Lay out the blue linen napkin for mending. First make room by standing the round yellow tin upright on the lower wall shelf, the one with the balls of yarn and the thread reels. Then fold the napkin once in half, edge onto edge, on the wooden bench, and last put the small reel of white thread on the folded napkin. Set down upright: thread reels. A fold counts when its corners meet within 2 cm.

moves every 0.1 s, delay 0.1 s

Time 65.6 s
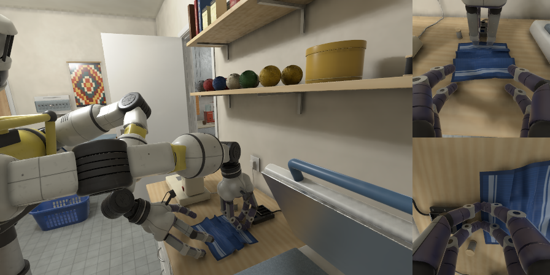C512 R533638455516598506409517463000t530491734i529509735m471508734r471489734e439536366 L483633434572561533542500409142t529584734i529417734m471417735r471584734e416509499

hold
hold
hold
Lm500498500
hold
hold
hold
hold
Lr500501500
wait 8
Lr500501499
hold
hold
Lr500501500
hold
Lm500497500
hold
hold
Lm500498500r500501501
hold
hold
hold
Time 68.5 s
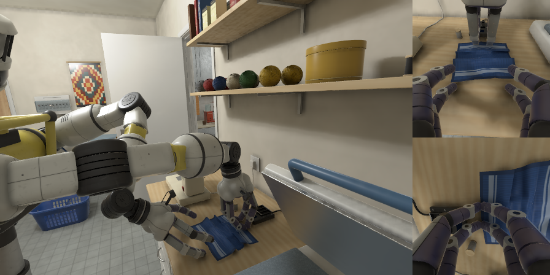C512 R533638455516598506409517463000t530491734i529509735m471508734r471489734e439536366 L483633434572561533541500409142t529584734i529417734m471416735r471584735e416509499

hold
Lm500499500
hold
Lr500500499
Lr500500499
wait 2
Lr500500501
Lm500500499
hold
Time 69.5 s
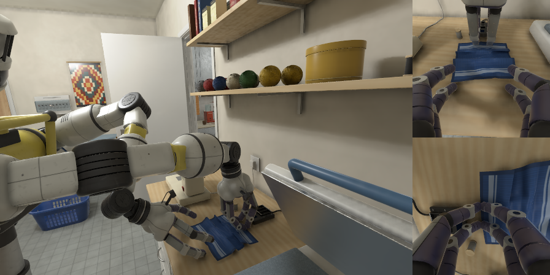C512 R533638455516598506409517463000t530491734i529509735m471508734r471489734e439536366 L483633434572561533541500409142t529584734i529417734m471415735r471584735e416509499

hold
hold
Lm500500501r500499500
Lm500501501
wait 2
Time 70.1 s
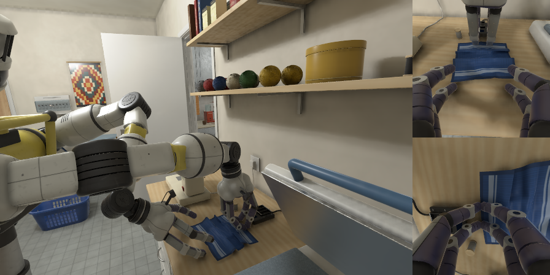C512 R533638455516598506409517463000t530491734i529509735m471508734r471489734e439536366 L483633434572561533541500409142t529584734i529417734m471415734r471584735e416509499

L495494503500501501500t500495500i500505500m500505500r500495500
L490485507501503502500
L483473514502505503500i500505500m500505500r500495500
L479468519502507505500i500505500m500505500r500495500
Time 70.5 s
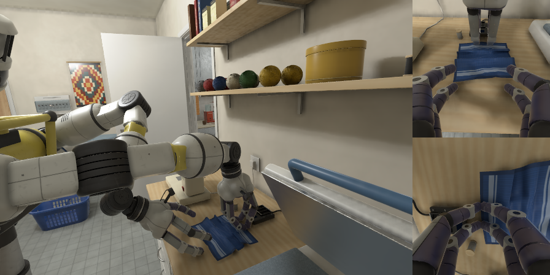C512 R533638455516598506409517463000t530491734i529509735m471508734r471489734e439535366 L481630435572562531539501408134t529580734i529420734m471419734r471580735e415506502

L482473519503510507500t500499500i500505500m500505500r500495500
R500500501 L487483515504512509500t500498500i500505500m500505500r500495500
R500493500 L491490513504512510500t500497500i500505500m500505500r500495500e488478533
R499484498 L491490513504513510500t500496500i500505500m500505500r500495500
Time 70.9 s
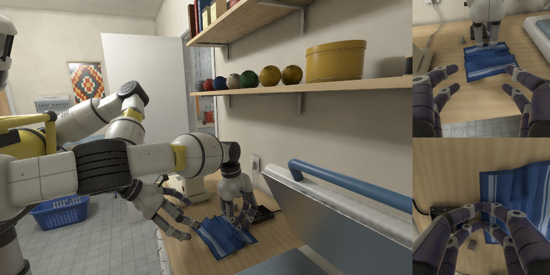C512 R533638455516598507409517463000t530491734i529509735m471508734r471489734e439535366 L474620442571567523525507403127t529578734i529426734m471425734r471575735e410494516

R497475497 L491490514504514510500t500496500i500505500m500505500r500495500
R494474495 L490491514504514511500t500496500i500505500m500505500r500495500
R490478488499499502500 L491491514504514511500t500496500i500505500m500505500r500495500
R485483482499498503500t500526486i500462478m500464479r500535480 L491491514504514510500t500495500i500505500m500505500r500495500
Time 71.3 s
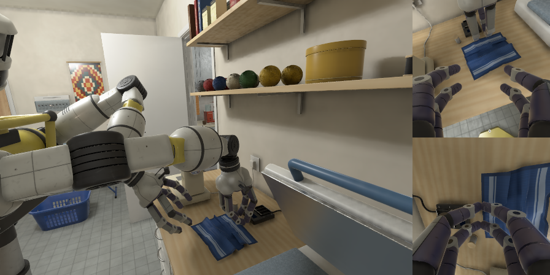C512 R532630454517598506409518463000t530491734i529509735m471508734r471489734e439529362 L469617447565575514503516401116t529573734i529431734m471431734r471569735e404486531

R482488476499498504500t500520489i500470483m500472484r500528485e502480471 L492492514504514510500t500495500i500505500m500505500r500495500
R480493472499498505500t500514492i500478488m500480489r500520490e502483468 L494493513503513510500t500495500i500505500m500505500r500495500
R478496470499498505500t500508495i500486493m500488494r500511494 L496493513503513510500t500495500i500505500m500505500r500495500
R478497470499498505500t500502498i500495497m500497498r500503498 L498493513504514510500t500495500i500505500m500505500r500495500e486493525
